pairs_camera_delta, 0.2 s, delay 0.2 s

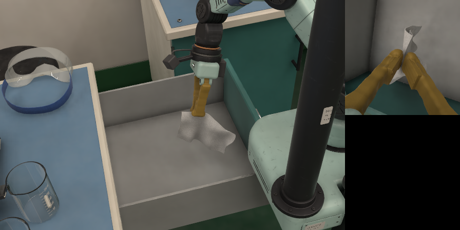R 58 -12 1006, -11 92 37, -14 -38 91, 2. Camera 889, -7 -70 -71

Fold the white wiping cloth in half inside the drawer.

position x=-10 y=-16 z=+7 rotation rx=+2.9 ry=-3.0 rz=+6.6 grip=+3
